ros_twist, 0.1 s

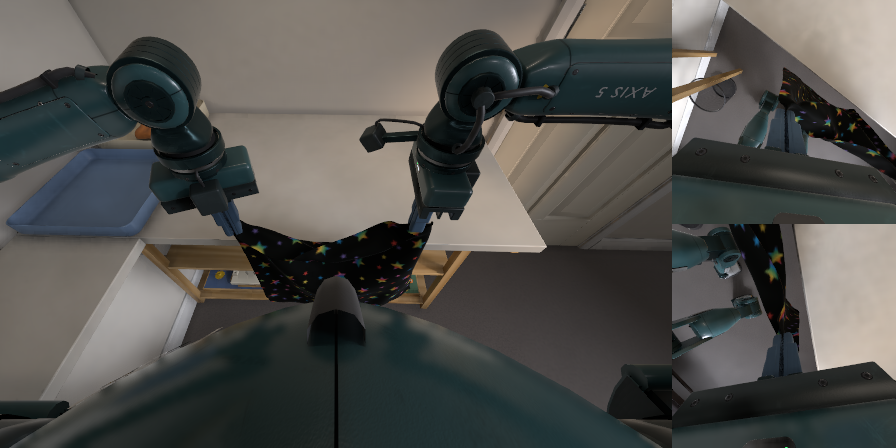R 352 -125 944, 0 0 -100, 100 -6 0, 2. L 348 162 940, 0 0 -100, 34 -94 0, 2. Base. Head 0 52. Camera 105 0 1251, 62 0 -78, 0 -100 0

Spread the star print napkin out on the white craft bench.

right_twist: {linear: {x: 0.017, y: -0.025, z: -0.011}, angular: {x: 0.00, y: 0.00, z: -0.07}}
right_gripper: {position: 0.004}
left_twist: {linear: {x: 0.026, y: -0.005, z: -0.002}, angular: {x: 0.00, y: 0.01, z: 0.68}}
left_gripper: {position: 0.004}
cmd_vel: {linear: {x: 0.000, y: 0.000}, angular: {z: 0.00}}
head: {pan: 0.00, tilt: 0.00}
